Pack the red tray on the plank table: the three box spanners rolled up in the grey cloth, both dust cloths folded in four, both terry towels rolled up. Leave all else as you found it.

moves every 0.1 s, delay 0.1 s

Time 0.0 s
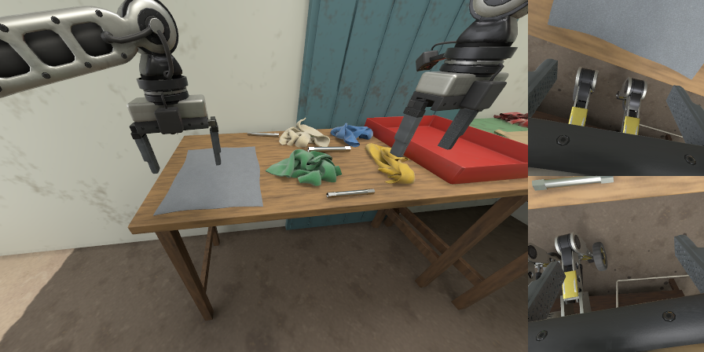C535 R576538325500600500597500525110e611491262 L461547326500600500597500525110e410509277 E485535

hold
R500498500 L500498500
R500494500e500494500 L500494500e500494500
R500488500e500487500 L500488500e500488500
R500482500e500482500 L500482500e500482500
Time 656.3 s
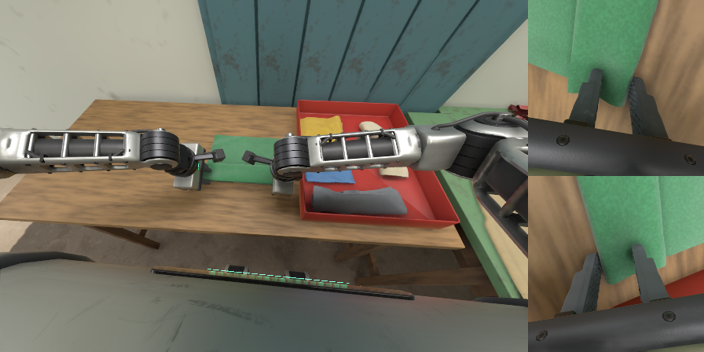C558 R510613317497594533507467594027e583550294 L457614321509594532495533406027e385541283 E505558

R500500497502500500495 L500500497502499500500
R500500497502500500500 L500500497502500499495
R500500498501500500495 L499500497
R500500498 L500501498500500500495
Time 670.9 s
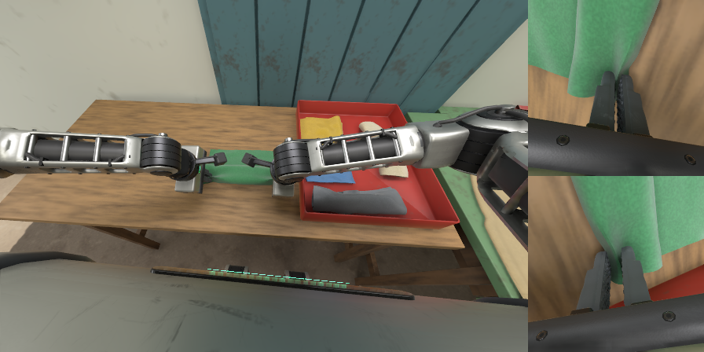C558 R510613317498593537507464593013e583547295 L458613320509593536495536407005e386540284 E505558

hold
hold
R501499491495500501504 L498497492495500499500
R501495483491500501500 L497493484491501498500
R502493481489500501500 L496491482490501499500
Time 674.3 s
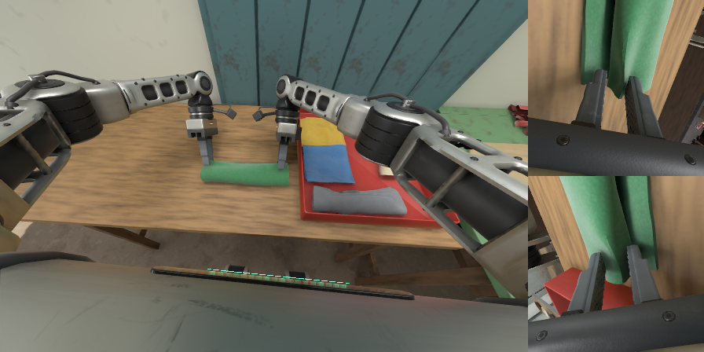C558 R512609326490576436503565576024e549548300 L457609330504576435492436424020e419544307 E505558

R501492505511500498503 L501491505511500502503
R501487507515500498500 L501487507515500501500e479482495
R500485507517501499511 L500485507517499500511e476481493
R502479504517501499500e536481501 L501480504517499500500e475480491
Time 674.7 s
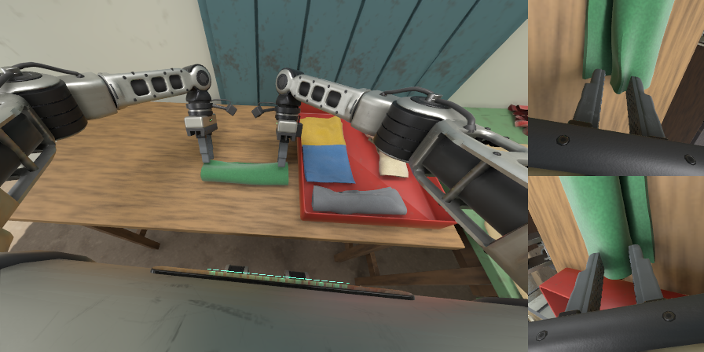C558 R512606328493584446504554584027e559546301 L457606332502584446493446416023e414539306 E505558

R506472499516500498511 L503473499516500500512
R509470492515500497500 L505471493515500501500
R512472487515500498511 L507473489515500501512
R514474484515500498500 L508475485516500501500
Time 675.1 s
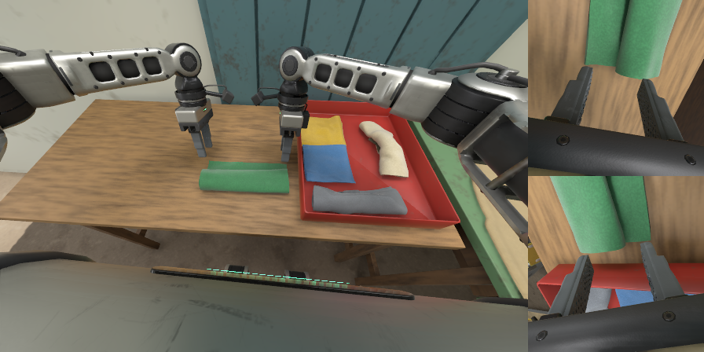C558 R515595328495595469506532595049e574537301 L458595332502595468494468405046e404531302 E505558

R515475483515500497510 L507476483516500501512
R515475484515499497500 L506475483515500502500
R516475485514499497500 L505474485514500502500
R512483490510500498500 L503482490510500501500
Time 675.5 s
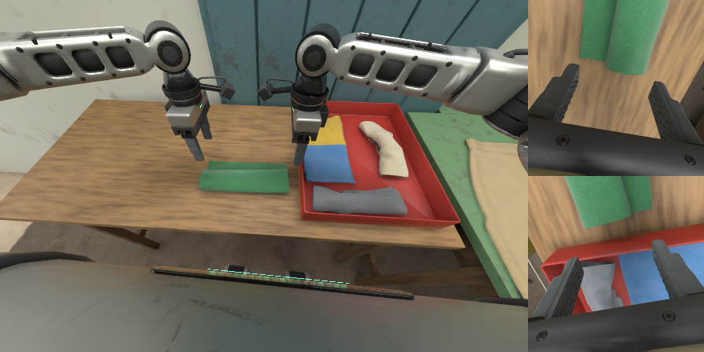C558 R520586322498599488507512599070e587530296 L461586326501599489494489401070e397525297 E505558

R505493496
L500500500
hold
R499501499500500500494 L500501499500500500494
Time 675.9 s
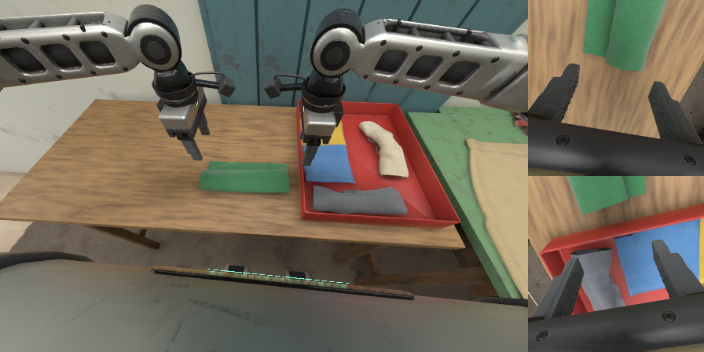C558 R524580319500600501507499600070e592527294 L462580323499600501495501400070e395523296 E505558

R491507496503500501500 L499509496502500499500
R481515493506499501494 L497520492506501498494
R477521489508499501500e488506506 L496526488508501497500
R479524487508500501494e489509505 L495527486508500497494e486508486
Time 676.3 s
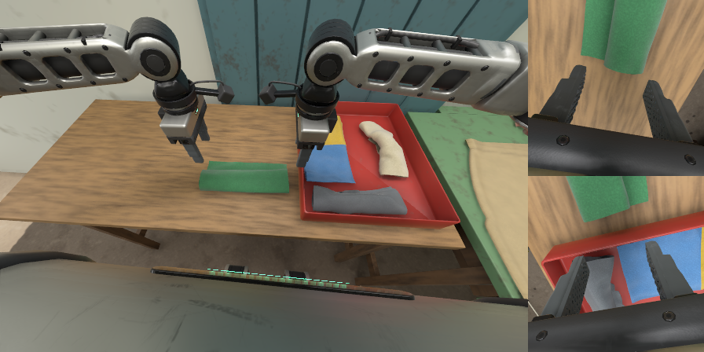C558 R520583317500600505507495600058e590529295 L461584321501600504494504400058e393525294 E505558

R484526488509500502500 L495526486508500497500
R487528488509499502494 L495526487509500497494
R490530489509499502500 L495526488509501497500
R492531491508500502494 L496526489508501497494
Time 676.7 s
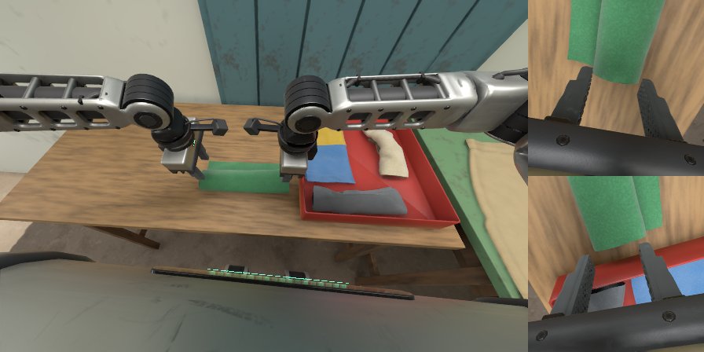C558 R513594312498598518506483598046e586534297 L459595315505598517494517402046e387529288 E505558

R496521494505500501500 L498518493505500498500
R498508498 L499508497502500499500
R500501500501500500500 L500501500
hold
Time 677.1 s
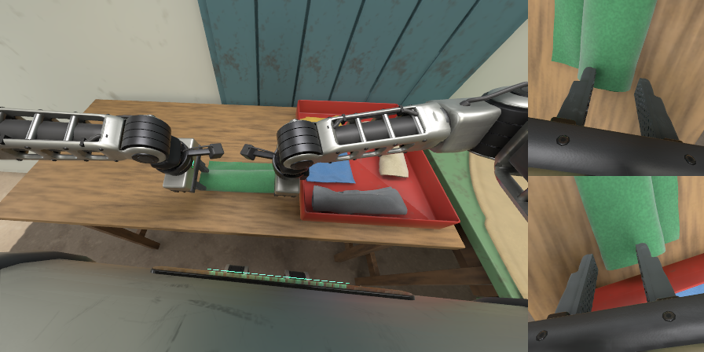C558 R511603309496597525506475597040e584540296 L458603312508597525494525403040e385533284 E505558

hold
R502509505499500500500 L500508502505499500497
R503519510498501500500 L499516502508499500500
R502525507 L499523501506499499500
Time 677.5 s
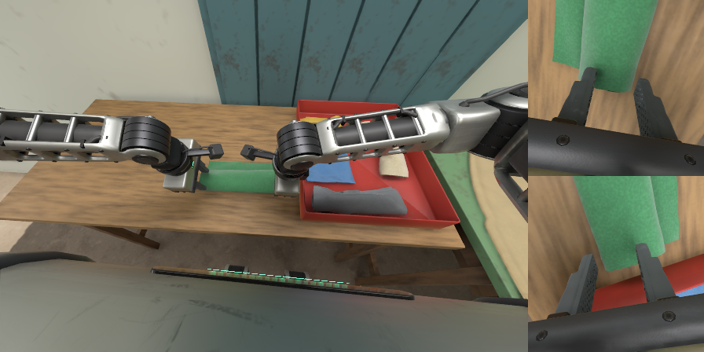C558 R511604310496597525507475597040e584540296 L458604313508596527495528404037e385534284 E505558

R501523502500500500495 L500524500502500499495
R500515499501499500500 L500517499501500500500
R500506498502500500495 L500507498502500500495
R500502496503500500500 L499502497503500500500
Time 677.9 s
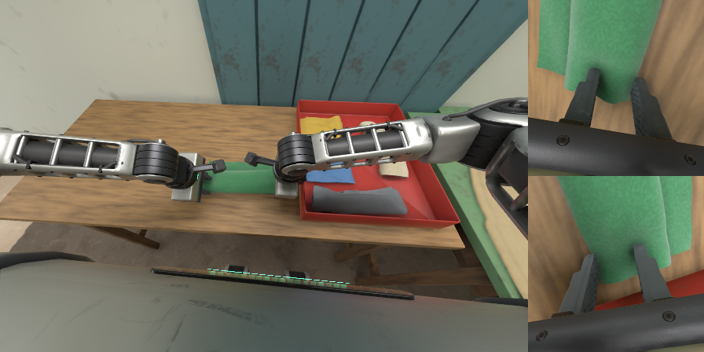C558 R511613312496597525507475597035e584545295 L458613313509594533495533406032e385539284 E505558

R499502495504500499495 L499502497502500500495
R500501495504500499500 L499502497
R500501496504500500495 L499502497500500500495
R500501497503500500500e499499501 L499502497
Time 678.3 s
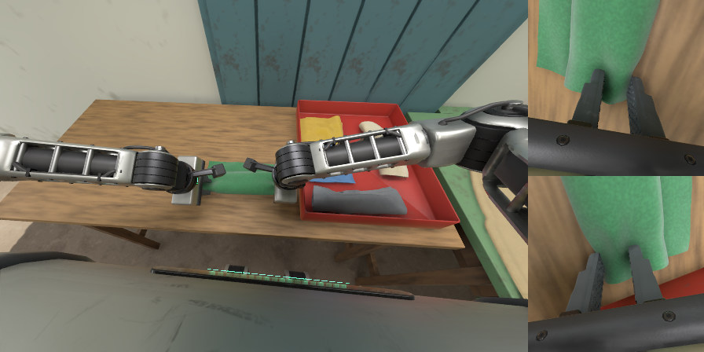C558 R511613311497595531507470595026e583546295 L458613312510593536495536407024e385539283 E505558

R500501497503501500495 L498502497499499501495
R500501497 L498501497
R500501497501500499495 L499501498499500500495
R501501498501500499500
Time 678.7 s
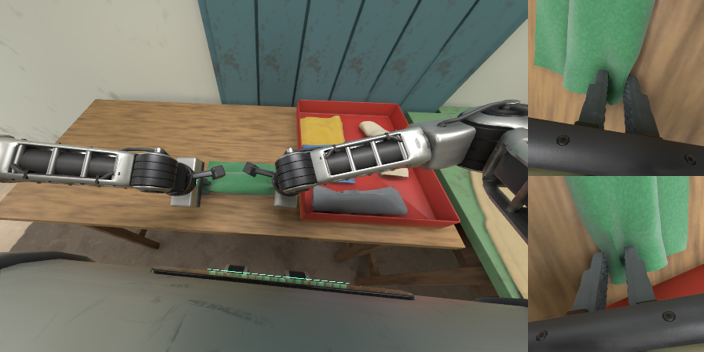C558 R511613310497594535508465593018e583546295 L458613311509593536495537407017e385539283 E505558

R501501499500500500495 L499502499499500500497
hold
hold
R501502499500500499496 L499502500499499501496
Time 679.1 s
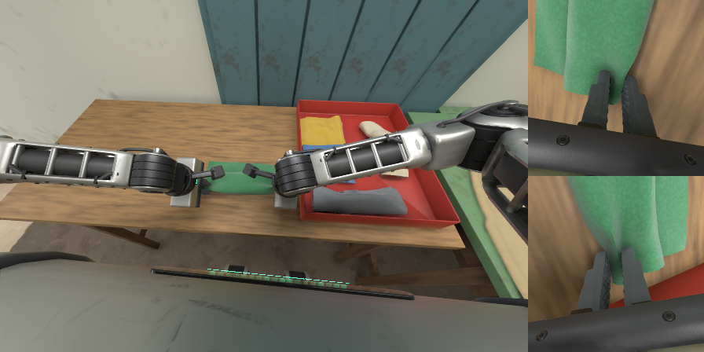C558 R511613310497593536507464593013e583546295 L458613310510593536495537407014e384539282 E505558

L499502500499499501505
L499502500499500500505
L499502500500500500505
R501502499499500500497 L499502500500500501505
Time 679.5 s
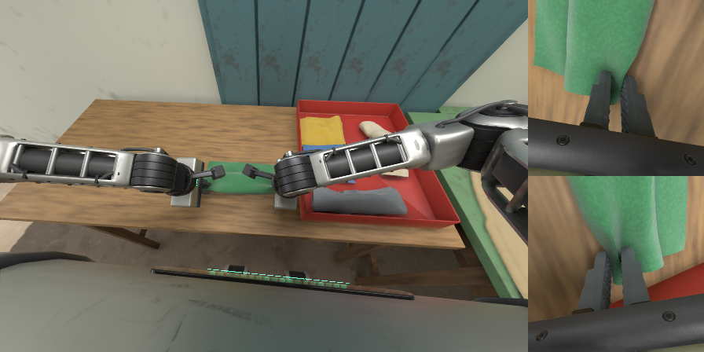C558 R511613310497593537507463593012e583546295 L458613310510593536495536407012e385539282 E505558

R501502499499500500497 L499502499499500501500
R501502499499500500497 L499502499499500500505
R501502499499501500497
R501502499499501499497
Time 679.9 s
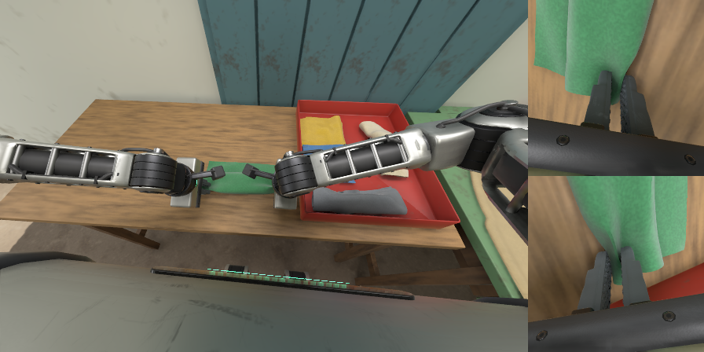C558 R511613310497593537507463593012e583546295 L458612310510593536495537407011e385539282 E505558

R501502499499500499497
R501502499499500500497
R501502499499500500497
R501499495496500500496 L498500497496499501504
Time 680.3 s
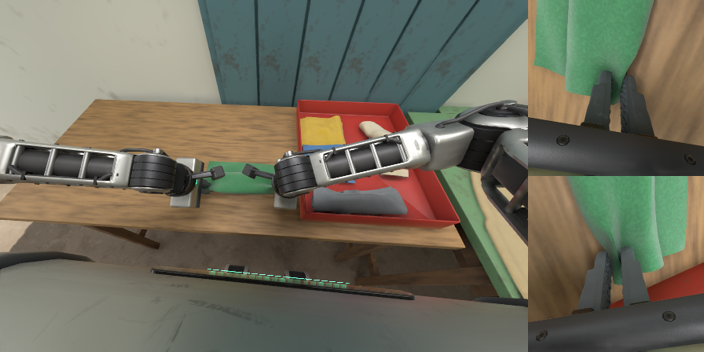C558 R511613310497593537507463593012e583546295 L458612310510593536495537407011e384539282 E505558

R501494487490500500500 L496495492490500500500
R502490483486500500500 L495490488486500500500
R502487484485499500500 L494487488485500501504
R502487488486499500497 L495487491485500502500e500485504
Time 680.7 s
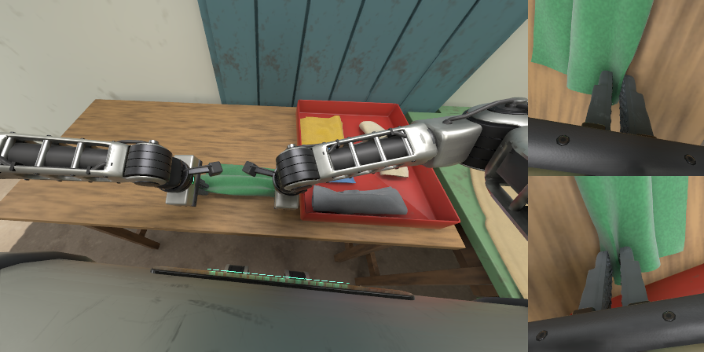C558 R511610305496596526507474596010e584545295 L457610308510596526495526404009e383537281 E505558

R502488492486500500497 L496487494485501502500
R503490496488500500497 L497489497487500502500
R503494500491500500500 L498493501491500501504
R503497508491500500497 L498498509491500502500
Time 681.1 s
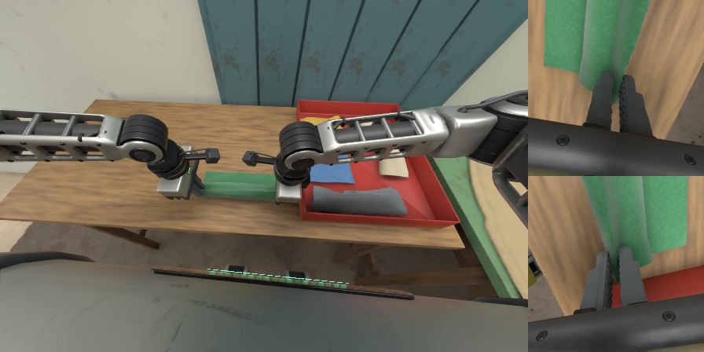C558 R511606301495600507506493600009e585542295 L457605305509599506494507400009e384532283 E505558

R503500518487500500500 L498500519487500502500
R504502525483500500500 L499501526484501502500
R505503527482500500500 L499502527483501502500
R505503526483500500500 L499502526483501502500
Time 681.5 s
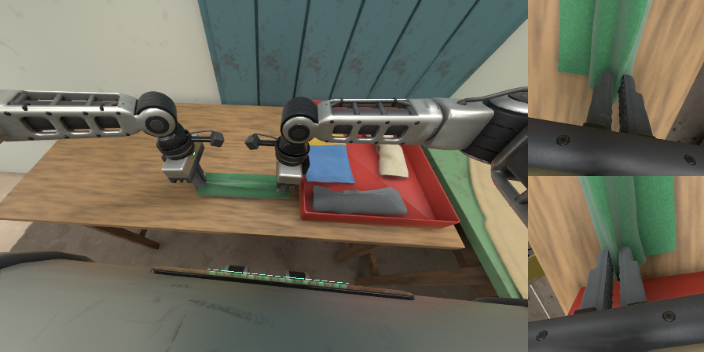C558 R511605308493599490506511599008e584542296 L457605311508599489493489401008e389532289 E505558

R505504523483499499500 L499503524482500502500
R504505521482499499500 L499504522482501502500
R504505519482500500500 L498505519482501502500
R504506517483500500500 L498506516483501502500
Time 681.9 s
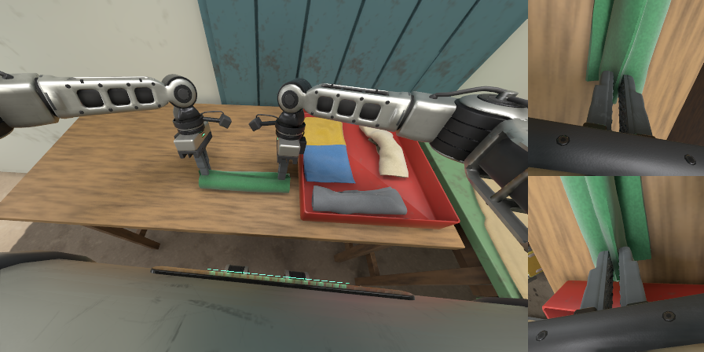C558 R512607318492593465505536593008e576544298 L458606321506593464492464407008e400535299 E505558

R504506514483499500500 L498506513483501502500
R504507510483499500500 L498506510483501502500
R504507506484499500500 L498507507484501502500
R503506503486499500500 L498506504486501502504
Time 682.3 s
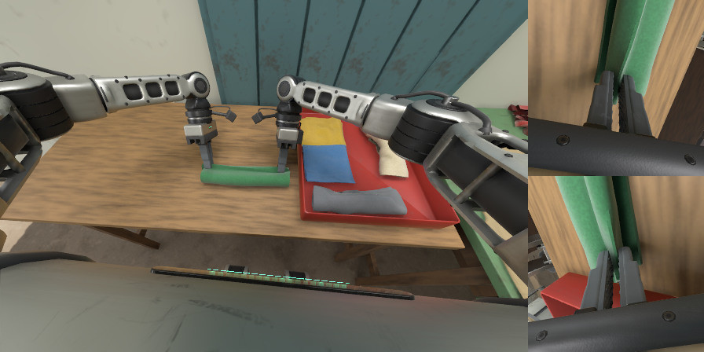C558 R512609323491581443503558582008e561548300 L458609327505581442492442419008e413540306 E505558

hold
R503501499497500499500
hold
hold
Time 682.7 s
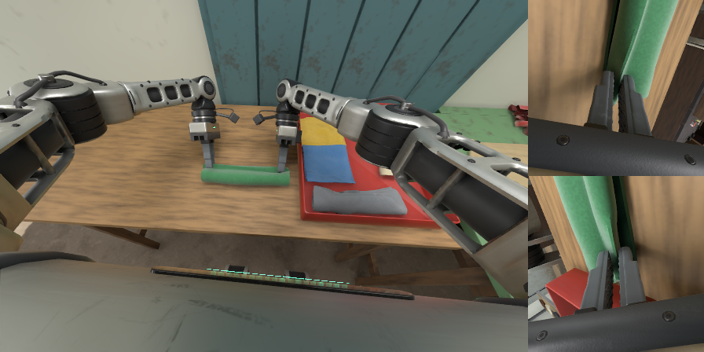C558 R512610324490574433502567574008e550549300 L458611328503574432492433426007e421544308 E505558

L497500500499500501500
hold
hold
R504501506502499498500 L498500505502500500500
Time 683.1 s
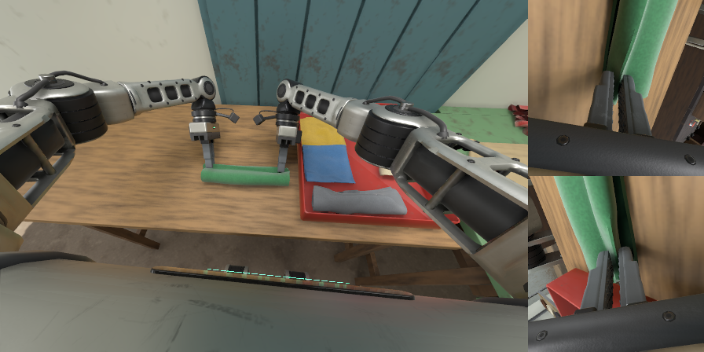C558 R512610324490573433502568573008e550549300 L458610328503573432492432427007e421544308 E505558

R504501510504499497514 L498500510504500500515
R504501508 L498500509
L498500504
hold
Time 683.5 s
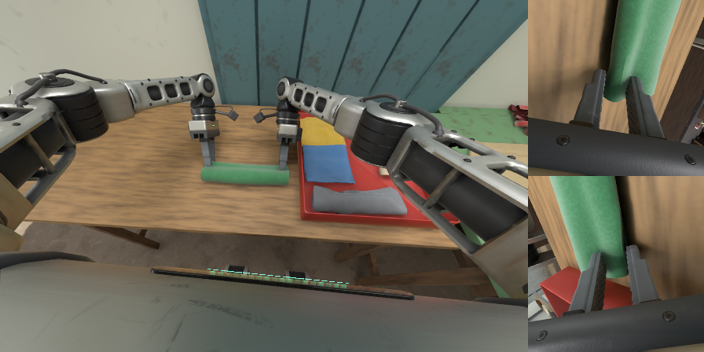C558 R513611327492576435504565576022e547548300 L458611331504576435492435424022e422543308 E505558

hold
hold
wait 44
R500499501501500500500 L500500501
R500497506504500499500 L500497505504500500500e497493501
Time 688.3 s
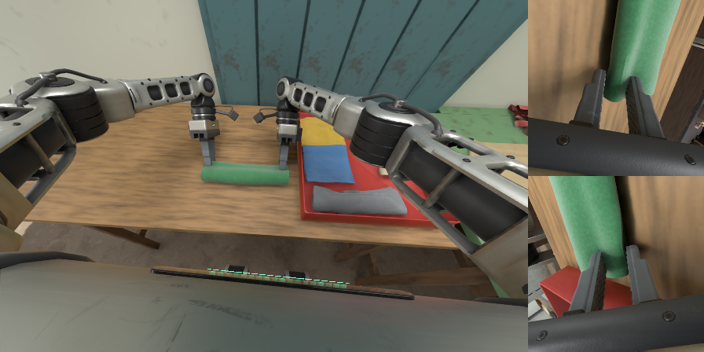C558 R513611327492576435504565576022e547548300 L458611331503576435492435424022e422543308 E505558

R501493511508500499503 L501493510508500500506e493488501
R501490513513501499500 L501489513513500499500e485485498
R501486512516501499505 L501487512516500499500e478483495
R500480509518500499500e539479503 L500480508518499499500
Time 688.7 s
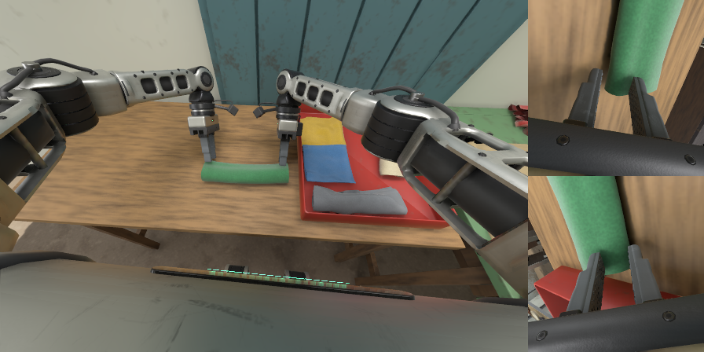C558 R514608330493583444505556583025e554546301 L458608334504582443492444418028e419539308 E505558

R501474504518500499513 L500474503518499499515
R504468497517500498500 L502469498517499500500
R509466490516500498514 L505467492517500502513
R514467485516500497500 L507468487517500503500
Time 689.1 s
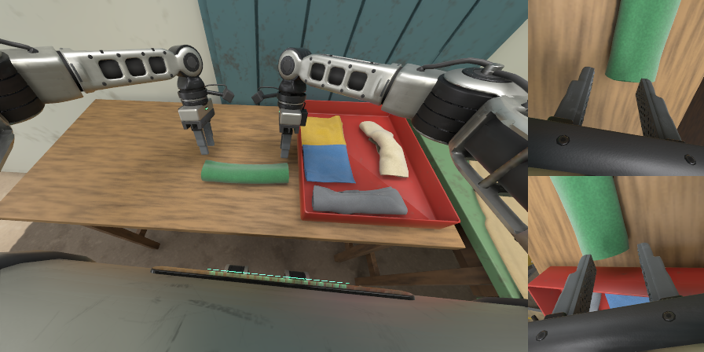C558 R514597332495595468506533594043e570536302 L458597336505594467493467406043e407530304 E505558

R517469481516500497513 L507470482516500503514
R519471480516500497500 L506471480516500503500
R519474482515500497500e531479487 L505472481515500503500
R512484488509499498500e518485491 L504482488509500501500
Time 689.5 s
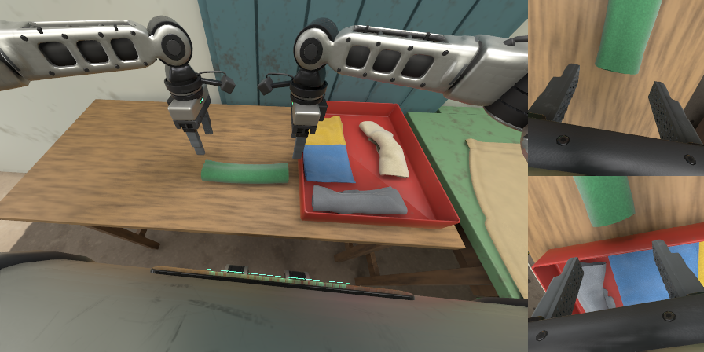C558 R521584325499600492508508599070e586527297 L461584329501600491494492401070e398522298 E505558

R504494495503499499500 L501494496503500500500
hold
hold
E498500
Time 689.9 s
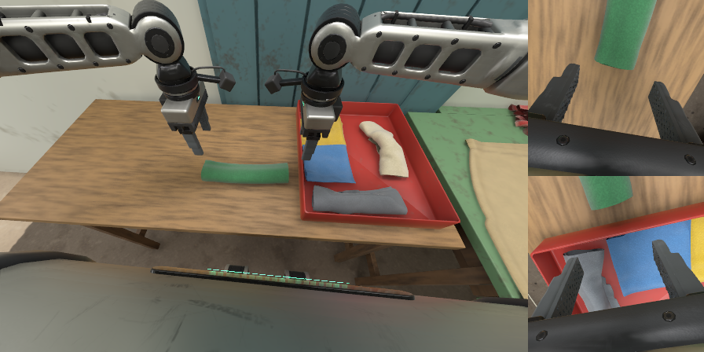C558 R525580322501600501507499600070e591523295 L462580326500600500494500400070e396520297 E505558

E483495
E456486
E422474
E391463
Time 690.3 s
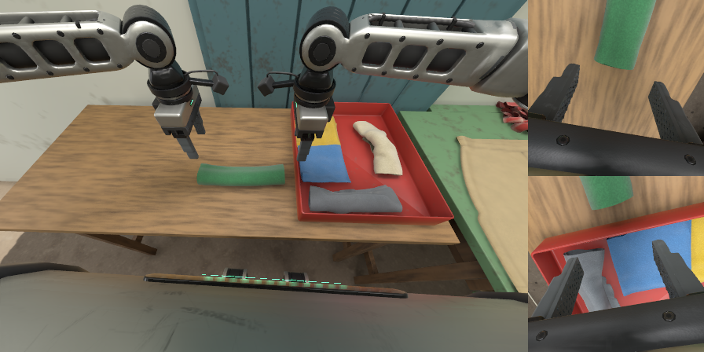C557 R519580323501600500501500600070e587524300 L456580323500600500500500400070e393520290 E502557

E368456
E358453
E362454
E379459
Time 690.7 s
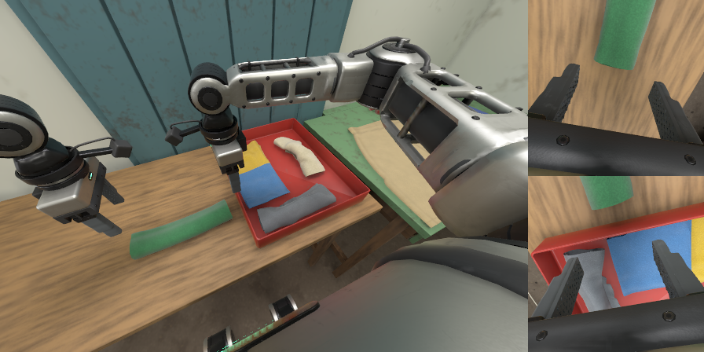C547 R472583319501600501452500588070e542527331 L417583288500600500548500413070e378523228 E472547

E408469
E444481
hold
hold
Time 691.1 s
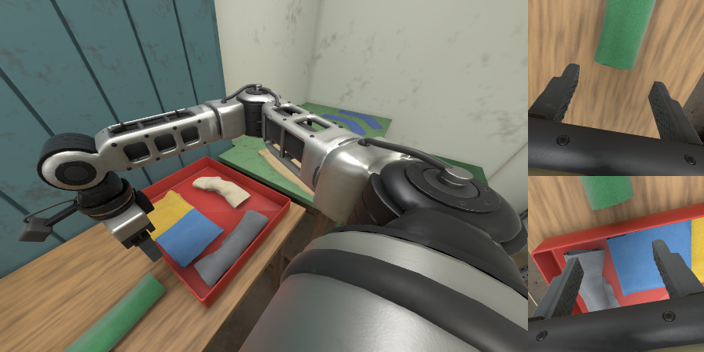C539 R436587296501600501419500559070e494530338 L400587246500600500581500442070e390527174 E447539

hold
hold
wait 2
E502501
E516504
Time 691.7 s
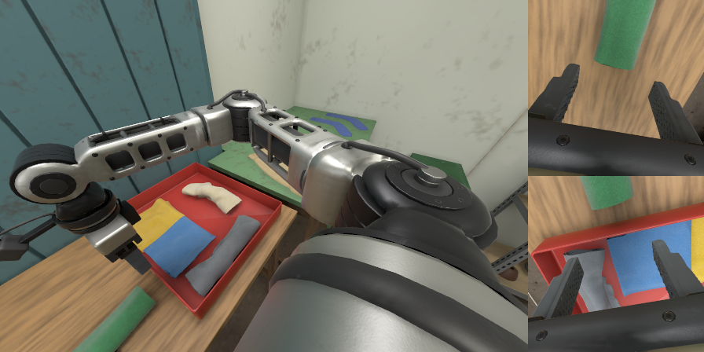C538 R434587294500600501417500556070e491530338 L399587242500600500583500445070e392527170 E445538

E543510
E577517
E610524
E633529
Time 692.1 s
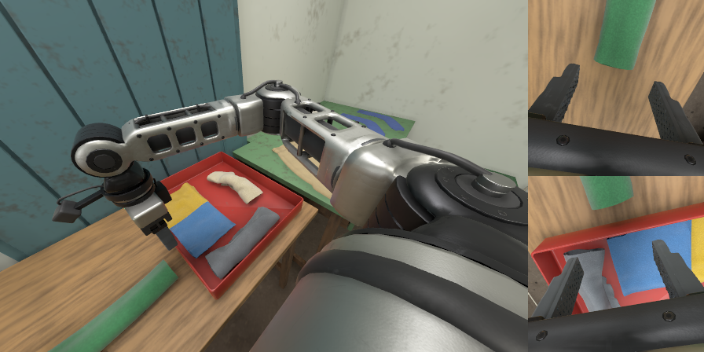C541 R448586306501600501430500571070e513529338 L404586262500600500571500429070e383526193 E456541

E645532
E643532
E629529
E602523
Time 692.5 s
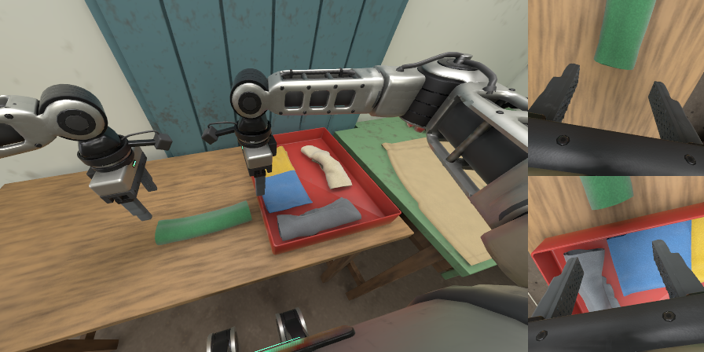C547 R495583323501600501475500597070e566527318 L434583307500600500526500403070e381523258 E487547

E566515
hold
hold
hold
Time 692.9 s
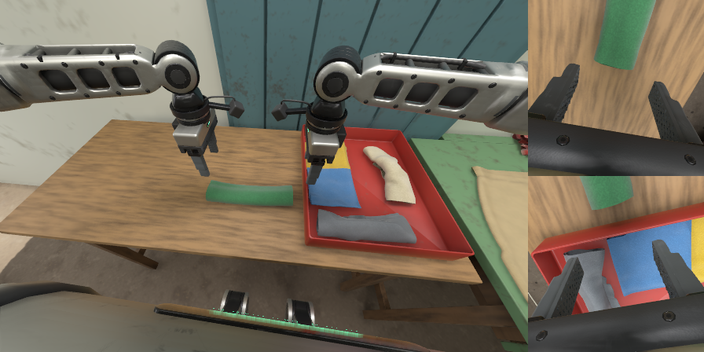C552 R528582319501600500511500599070e593525289 L466582326500600500490500401070e399522299 E508552

hold
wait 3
B500500498
B500500492
B500500484
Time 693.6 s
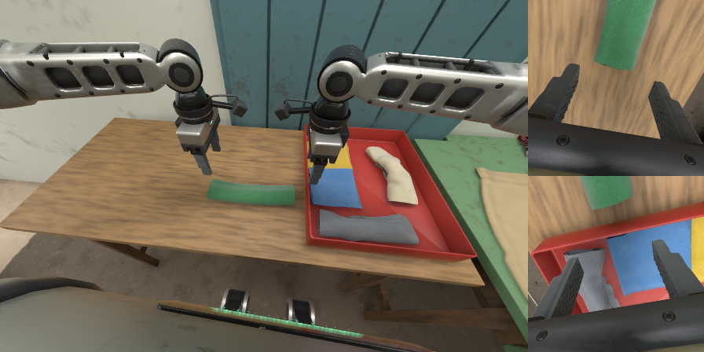C552 R529582319501600500512500599070e594525289 L467582326500600500489500401070e400522300 E508552

R501500500 B500500475
L501500500 B500500468
R501500500 B500500461
L501500500 B500500454
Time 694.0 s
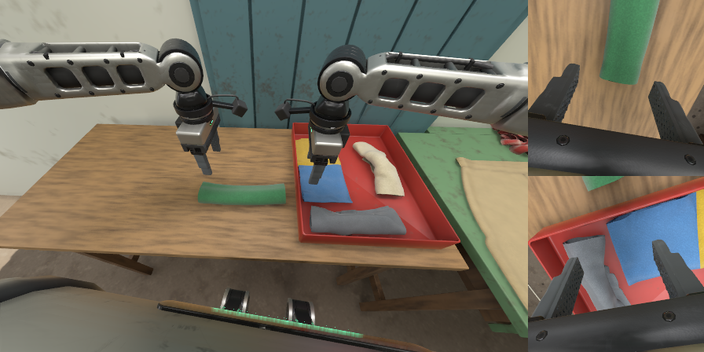C552 R529582319501600500512500599070e594525288 L467582326500600500489500401070e400522300 E508552

B500500447
B500500441
R501500500 L501500500500501500500 B500500436
B500500431
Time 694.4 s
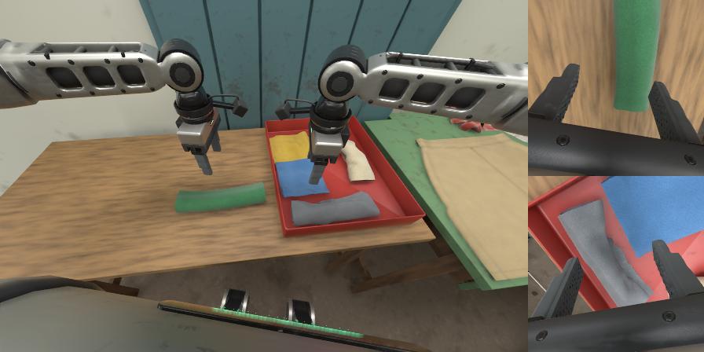C552 R529582319501600500512500599070e594525288 L467582326500600500489500401070e400522300 E508552

R501500500500501500500 B500500427
B500500423
B500500420
B500500417
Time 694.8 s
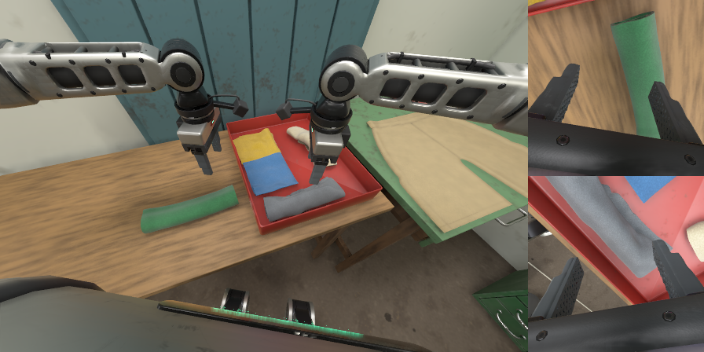C552 R530582319501600500513500599070e592525291 L467582326500600500488500401070e398522298 E508552

B500500416
B500500415
B500500415
B500500415
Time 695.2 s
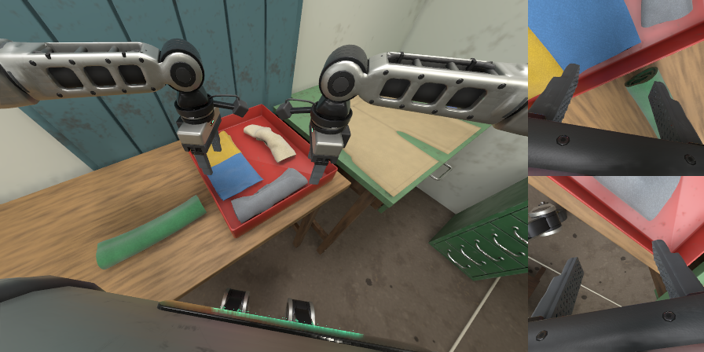C552 R530582319501600500513500599070e594525288 L467582326500600500488500401070e400522301 E508552

B500500416
B500500419
B500500422
B500500425
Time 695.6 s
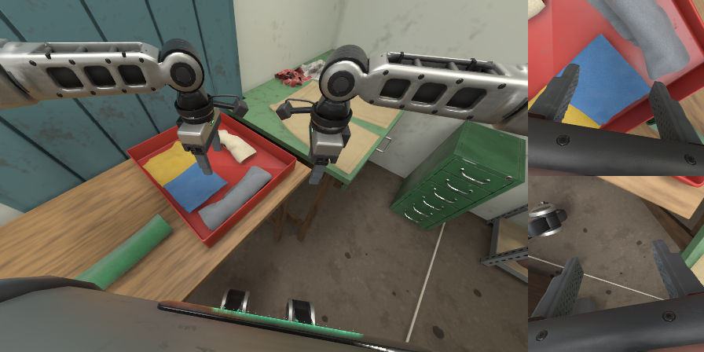C552 R530582319501600500513500599070e592525291 L467582326500600500488500401070e398522298 E508552

B500500428
B500500433
B500500439
R499500500 B500500445
